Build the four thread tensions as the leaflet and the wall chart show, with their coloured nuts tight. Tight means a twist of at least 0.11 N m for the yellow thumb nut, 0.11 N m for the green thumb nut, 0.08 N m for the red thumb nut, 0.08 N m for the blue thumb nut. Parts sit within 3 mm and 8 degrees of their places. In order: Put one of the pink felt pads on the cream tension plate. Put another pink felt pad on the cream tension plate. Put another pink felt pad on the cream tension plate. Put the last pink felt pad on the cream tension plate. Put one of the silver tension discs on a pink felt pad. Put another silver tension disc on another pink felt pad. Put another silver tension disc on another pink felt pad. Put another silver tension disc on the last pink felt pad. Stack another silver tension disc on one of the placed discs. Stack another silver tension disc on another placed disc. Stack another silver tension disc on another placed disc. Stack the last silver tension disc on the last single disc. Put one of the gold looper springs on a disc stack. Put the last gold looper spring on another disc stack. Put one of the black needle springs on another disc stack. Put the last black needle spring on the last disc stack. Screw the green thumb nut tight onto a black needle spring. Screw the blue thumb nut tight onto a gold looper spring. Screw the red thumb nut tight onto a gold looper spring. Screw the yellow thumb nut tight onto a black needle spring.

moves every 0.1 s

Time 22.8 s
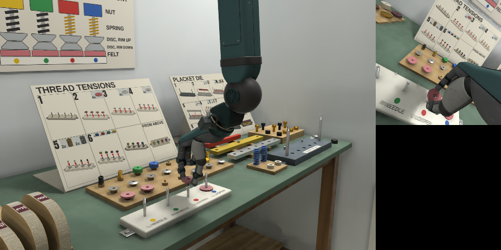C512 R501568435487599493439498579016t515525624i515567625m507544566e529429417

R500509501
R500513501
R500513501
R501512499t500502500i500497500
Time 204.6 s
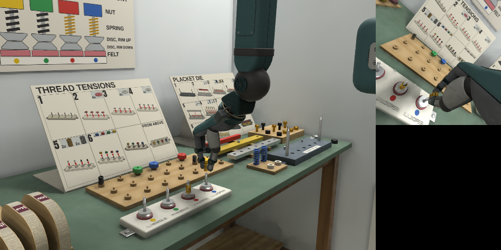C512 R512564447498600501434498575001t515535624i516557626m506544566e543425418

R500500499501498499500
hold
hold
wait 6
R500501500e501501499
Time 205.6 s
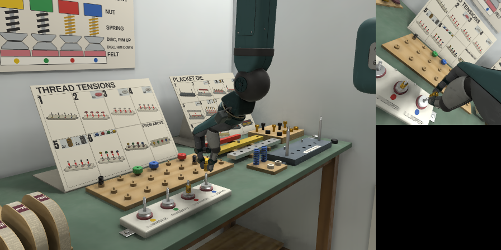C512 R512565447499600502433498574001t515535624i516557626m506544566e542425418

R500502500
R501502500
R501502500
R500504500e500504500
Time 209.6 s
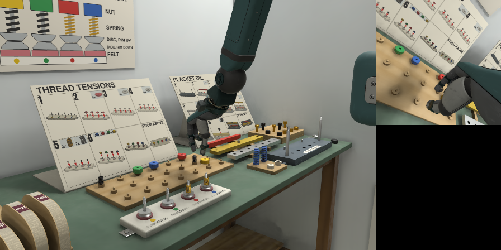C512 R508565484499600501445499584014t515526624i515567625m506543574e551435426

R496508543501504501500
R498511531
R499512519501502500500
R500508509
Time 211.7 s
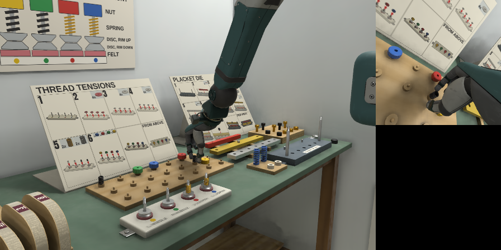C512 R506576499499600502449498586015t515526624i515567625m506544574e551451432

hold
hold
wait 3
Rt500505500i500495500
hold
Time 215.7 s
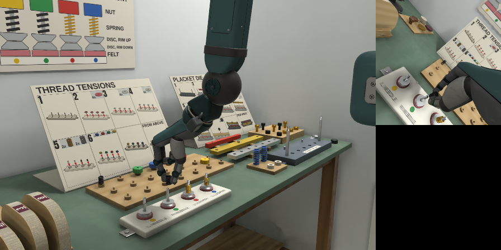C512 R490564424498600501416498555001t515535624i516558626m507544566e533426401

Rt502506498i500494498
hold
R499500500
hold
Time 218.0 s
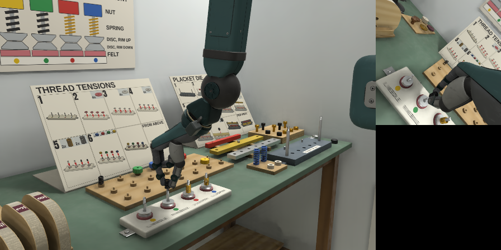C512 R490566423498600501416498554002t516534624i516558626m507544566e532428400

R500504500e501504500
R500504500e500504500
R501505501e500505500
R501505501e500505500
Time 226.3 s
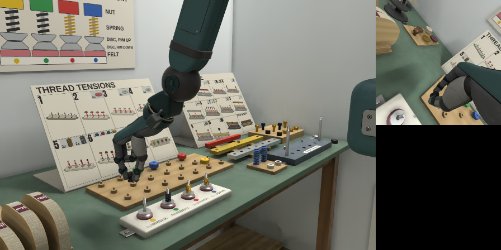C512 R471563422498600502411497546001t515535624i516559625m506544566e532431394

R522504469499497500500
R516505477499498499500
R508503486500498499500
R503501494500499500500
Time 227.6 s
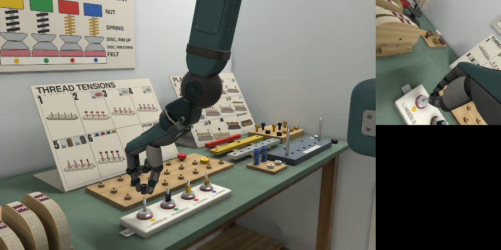C512 R478564411498600501410498543001t515535624i516559625m506544566e532429390

R501502499
hold
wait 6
R500501500
Re501502500
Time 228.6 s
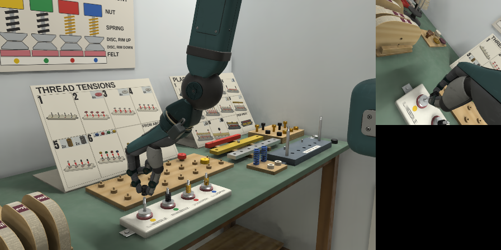C512 R479565411498600501410498543001t515535624i516559625m506544566e531429390

R500502500
R500502500
R500503500e501503500
R500504500e501504500
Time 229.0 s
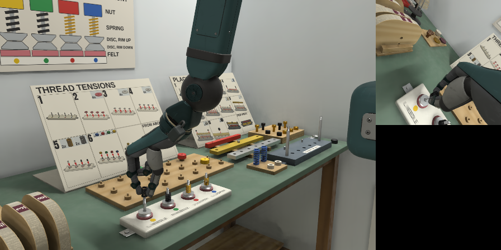C512 R479566411498600501410498543001t515535624i516559625m506544566e531430390

R500504500e501504500
R500503500e500504500
R500504500e500504500
R500505500e500505500
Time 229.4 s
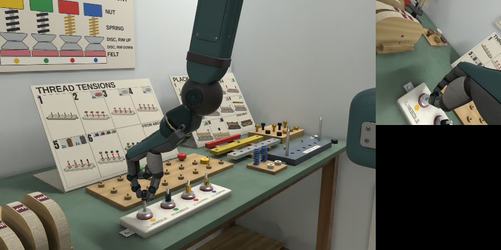C512 R479568411498600501410498543001t515535624i516559625m506544566e532432390

R500505500e500505500
R500505500e500505500
R500505500e500505500
R500505500e500505500
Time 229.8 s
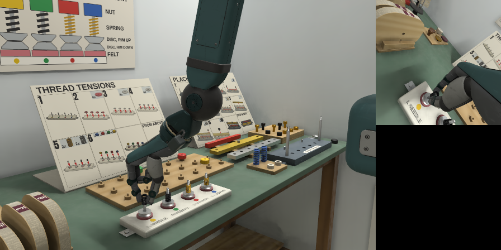C512 R479570411498600501410498543001t515535624i516559625m506544566e531434390

R500504500e501504500
R501504500e501504500
R501504500
R500504500
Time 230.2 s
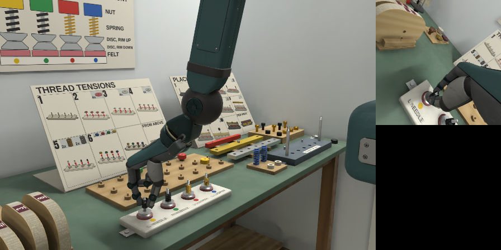C512 R479572411498600501410498543001t515535624i516559625m506544566e532436390

R500503500e500503500
R500503500e501503500
Re501502500
R500501500
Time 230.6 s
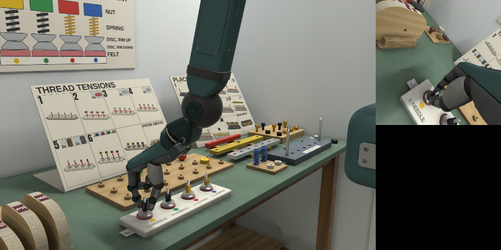C512 R479573411498600501410498543001t515535624i516559625m506544566e532437390

hold
hold
hold
Rt500503499i500497499
Rt500501500i500499500
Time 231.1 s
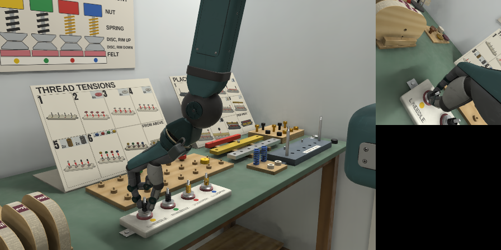C512 R479573411498600501410498543001t515535624i516559625m506544566e531438390

Rt500499500i500502500
Rt500497500i500504500
Rt500493500i500507500m500500501
Rt500486500i499513500m500500502
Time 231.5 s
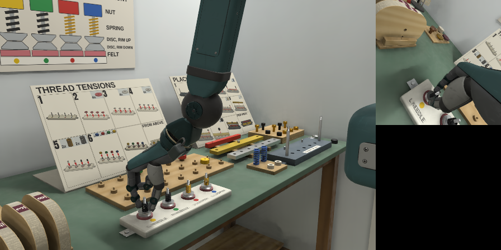C512 R479573411498600501410498543007t515532624i516563626m506544567e531438390

Ri499510500
Rt500493500m500500502
Rm500500506
hold
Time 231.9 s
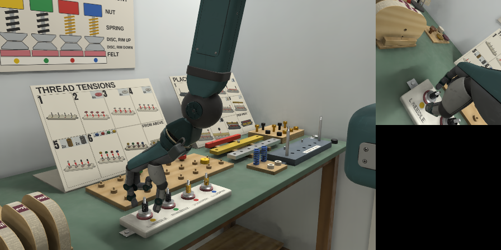C512 R479573411498600501410498543023t515521625i515573626m506544570e531438390

Rm500500502
Rm500500501
Rm500500501
hold
R500497500
R500488500
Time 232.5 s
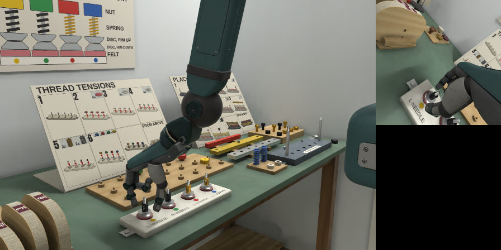C512 R479572411498600501410498543023t515520625i515574626m506543574e532437390

R499480505
R496479517500503499500
R493482530499506499500
R490488542500507500500
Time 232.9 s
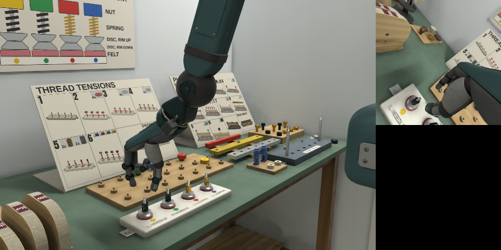C512 R476564420499600500412498548023t515520625i515574626m506543574e537432391

R490494549500508500500
R491498552500508500500
R491499552500508500500
R490501553500507500500
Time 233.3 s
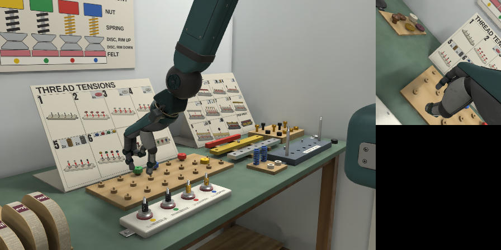C512 R472563441499600500418499558023t515520625i515574626m506543574e538436399

R488503555501507500500
R489504555501506501500
R491505554501506501500
R491506551501506501500
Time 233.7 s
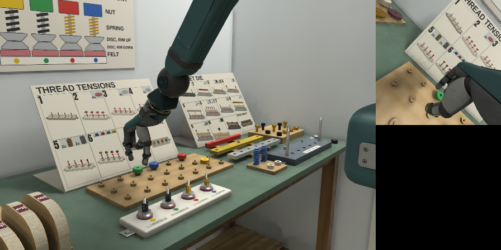C512 R468565462499600501424499565023t515520625i515574626m506543574e537446409

R492508544501505501500
R494512530501503500500
R498512518
R500507508
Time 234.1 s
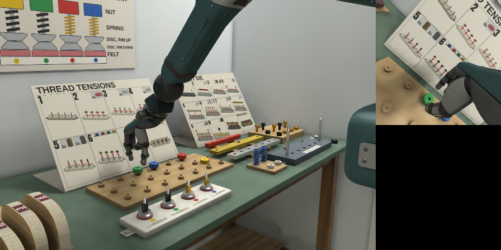C512 R465570476499600501427499568023t515520625i515574626m506543574e536456415

hold
hold
R500506500
R501511499
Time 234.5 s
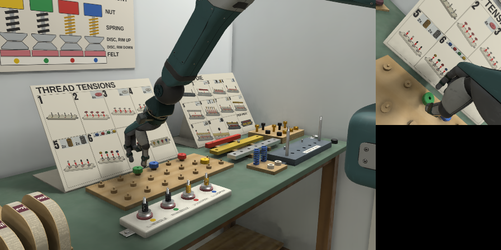C512 R465571476499600502427498568023t515520625i515574626m506543574e535457415

R501512499
R501510500
R500508501
R500506501
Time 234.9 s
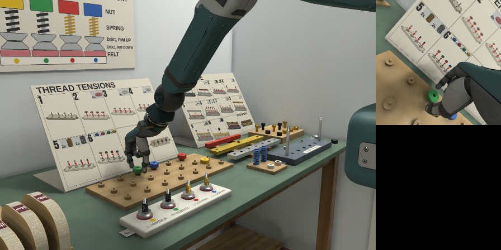C512 R465575476499600502427498568023t515520625i515574626m506543574e535460416

R501504500
hold
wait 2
R499500499
R499500498501498499500
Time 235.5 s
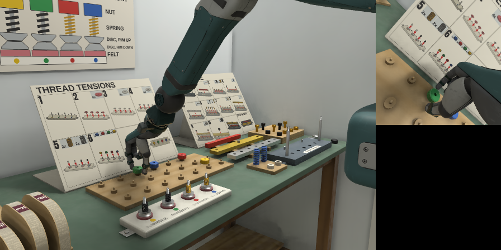C512 R465576476499600502427498568023t515520625i515574626m506543574e534461416

R500500498
hold
hold
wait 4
Rt500506500i500494500
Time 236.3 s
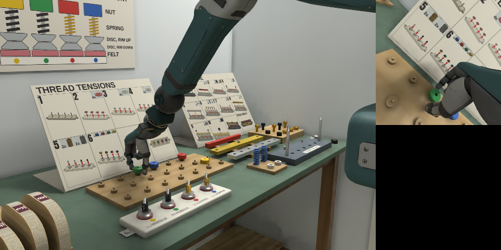C512 R465576476500600503426498567023t515520625i515573626m506543574e534461416

hold
Rt500506500i500494500
Rt500505500i500494500
Rt500505500i500494500
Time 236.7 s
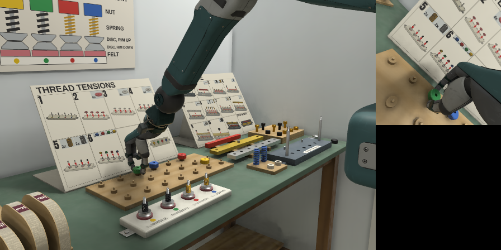C512 R465576476500600503426498567014t515527625i515567626m506543574e534461416

Rt500502499i500497499
Rt501506498i501493498m500500498
R500500500t501508497i502492497m500500497
Rt501508498m500500497
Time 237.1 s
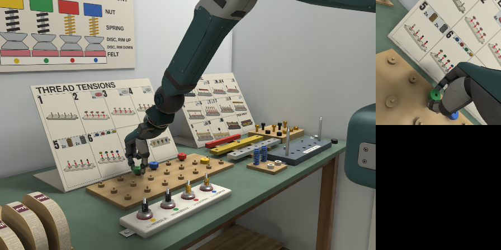C512 R465576476500600503426498567012t515527624i516566625m506544572e534461416

Rt501509498i501491498m500500497
Rm500500497
Rt500506499i500494499m500500497
Rt500504499i501495499m500500497
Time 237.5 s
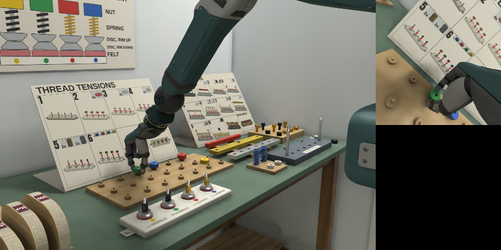C512 R465576476500600503426498567012t515528624i515566626m507544569e534461416

R500498500
R500495500
R501489498i500495499m500500501
R503483495
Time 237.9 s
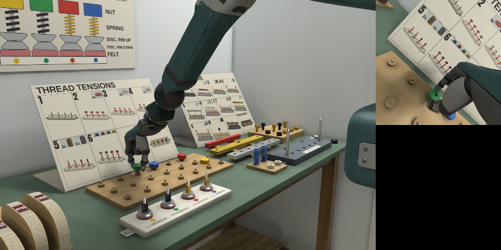C512 R466573475499600503426498567013t515527624i515566626m507544567e535459416

R507480486500499500500
R513482473
R518485462499498500500
R521488456499497500500
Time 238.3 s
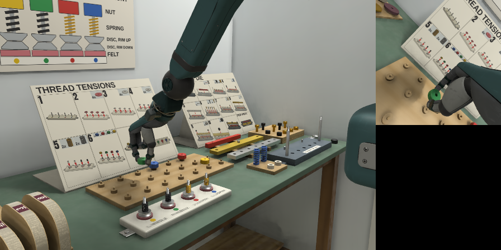C512 R472566462499600502424498565013t515527624i515566626m507544568e538447410

R522490453499496500500
R521492452499496500500t500506499i501493498m500500499
R521495452499496499500t500507499
R520498453499495499500t500508499i501492498m500501498
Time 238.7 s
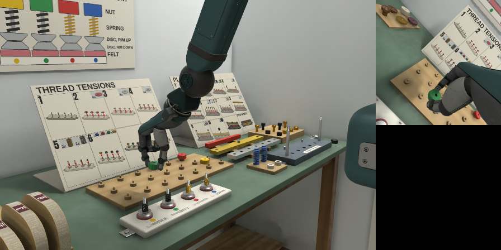C512 R481563442499600502420498560012t515527624i515565625m507544567e541435402

R519501455499495500500t500509498i501492498m500501498
R518503459499496500500m500500497
R516504466499496500500m500500498
R512504474500497500500m500501498
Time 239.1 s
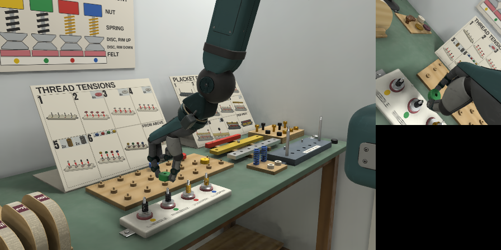C512 R488564426498600502417498555012t515528624i515565625m507544564e542430396

R507503483500498500500
R502501492
hold
hold
hold
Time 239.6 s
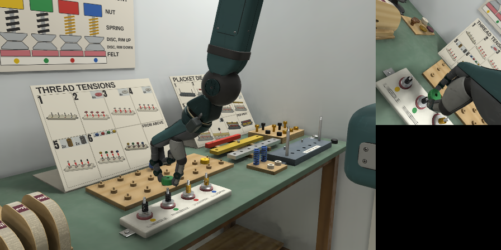C512 R490564423498600501416498554013t515528624i515565625m507545563e542429394

hold
R500500500
hold
R500500500500500500500
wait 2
R500502500
R500503500
R500502500
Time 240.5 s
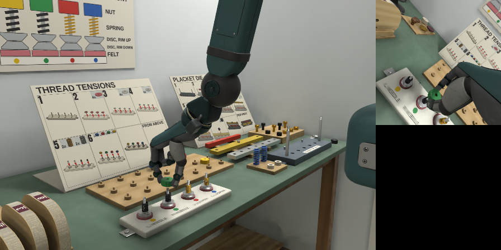C512 R489565423498600501416498554013t515528624i515565625m507545563e541430394

hold
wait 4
R500501499499501500500
R501501499499502501500
hold
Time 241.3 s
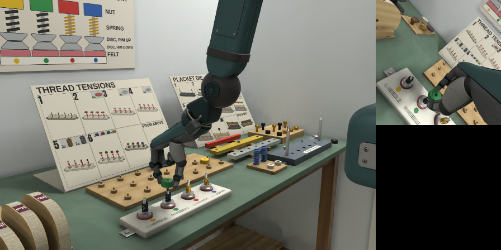C512 R489565423498600500417498555013t515528624i515565625m507545563e541430394

hold
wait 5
R500501500
R500502500e501503499
R500503500
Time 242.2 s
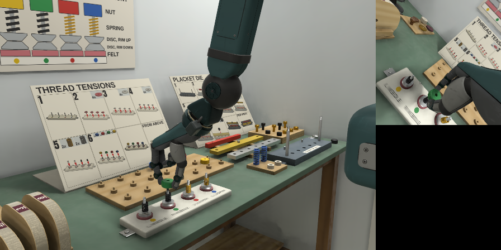C512 R490566423497600500417497555013t515528624i515565625m507545563e541431394

R500503500
R500503500e500504500
R500505500e501505499
R500504500e501505499
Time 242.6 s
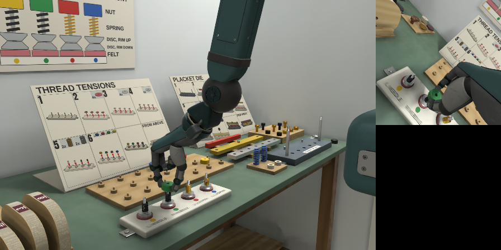C512 R490568423497600500417497555013t515528624i515565625m507545563e541433394

R500503500
R500503500
R500500500
hold
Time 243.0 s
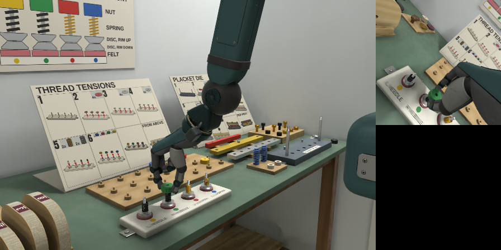C512 R489568423497600500417497555013t515528624i515566625m507545563e541433394

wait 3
Rt500507498
R500500500500499499500t500503499i501496499
R500500500501498499500t500499500i500501500
R498500496501498500500t500498500i500503500
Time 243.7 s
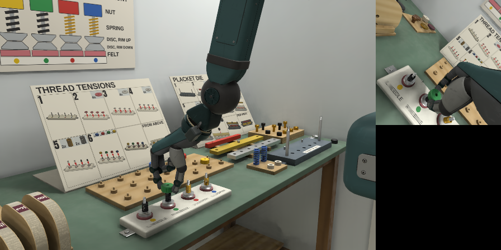C512 R489569423498600501416498554014t515527624i515567625m507545563e541433394

R497500491500497500500t500497500i500504500
R501500486500497500500
R506500485500498500500t500498500m500499504
R506500499500501500500m500498507
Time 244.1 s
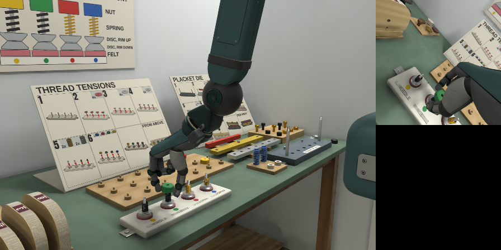C512 R490569418498600501414498551018t515524624i515570625m507545564e541433392

R505500515500504500500m500498507
R511500519500505500500m500500505
R515500517500505500500
R501500517i500495499
